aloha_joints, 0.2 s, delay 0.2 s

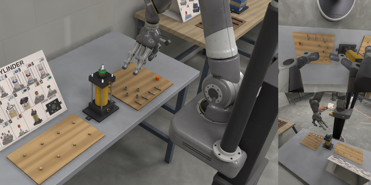R joints 8 20 -15 116 -5 52 -132, 496 -165 227, 0 2 -100, 0 100 2, 27, tips 0 -28 157, 30 123 158, 0 23 160, -30 123 158. Torso joints 830. Base. Camera -253 967 1101, 44 -65 -62, -78 -62 10
[0.134, 0.357, -0.270, 2.028, -0.091, 0.915, -2.308, 0.18, 0.000, -0.028, 0.157, 0.030, 0.123, 0.158, 0.000, 0.023, 0.160, -0.030, 0.123, 0.158, 0.830, 0.000, 0.000, 0.000]

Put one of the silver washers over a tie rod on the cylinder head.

[0.196, 0.545, -0.243, 2.063, 0.078, 0.660, -2.356, 0.14, 0.000, -0.024, 0.157, 0.030, 0.123, 0.158, 0.000, 0.021, 0.159, -0.030, 0.123, 0.158, 0.830, 0.000, 0.000, 0.000]
